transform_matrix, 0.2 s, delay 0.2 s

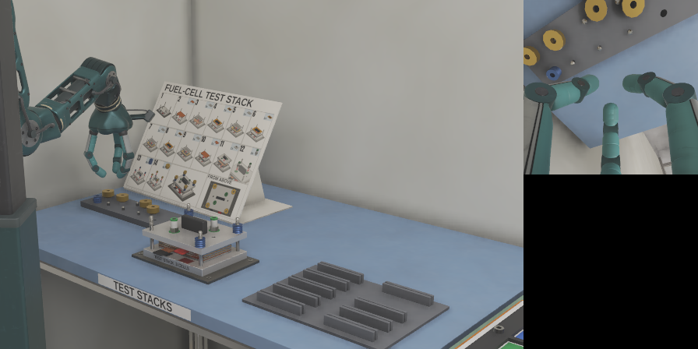R 417 -156 113, 0 0 -100, -99 13 0, 31, tips 0 -23 153, 21 12 152, -21 12 152. Base. Camera -1459 -525 641, 96 1 -27, 1 -100 0
matrix: -0.126 -0.992 -0.004 0.417 -0.992 0.126 -0.002 -0.156 0.003 0.004 -1.000 0.113; gripper: 0.031; thumb: 0.000 -0.023 0.153; index: 0.021 0.012 0.152; middle: -0.021 0.012 0.152
base: 0.000 0.000 0.000

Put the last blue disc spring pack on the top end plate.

matrix: -0.029 -1.000 -0.002 0.492 -1.000 0.029 0.004 -0.108 -0.004 0.002 -1.000 0.092; thumb: 0.000 -0.024 0.153
